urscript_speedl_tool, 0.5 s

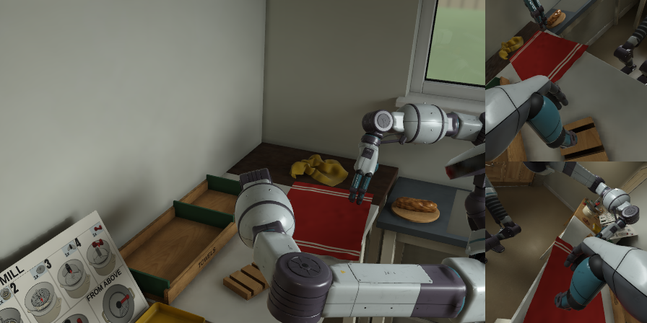R 416 850 1656, -11 99 5, -43 0 -90, 68, tips 21 14 153, 30 102 154, 6 103 155. L 93 907 1355, -17 96 -23, -57 -29 -77, 68, tips 21 -14 154, 30 -102 155, 6 -102 155. Base. Camera 1803, 1 41 91, 100 -1 0

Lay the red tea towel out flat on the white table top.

speedl(in_tool([0.003, 0.105, 0.032, -0.03, 0.08, -0.10]), a=5) # right
rq_move(22) # right
set_thumb([0.000, -0.034, 0.000]) # right
set_index([0.000, 0.035, 0.000]) # right
set_middle([0.000, 0.036, 0.000]) # right
speedl(in_tool([-0.060, -0.123, -0.052, 0.22, 0.05, -0.29]), a=5) # left
rq_move(24) # left
set_thumb([0.001, 0.035, 0.000]) # left
set_index([0.000, -0.034, 0.000]) # left
set_middle([0.000, -0.033, 0.000]) # left
set_base([0.000, 0.000, 0.000])
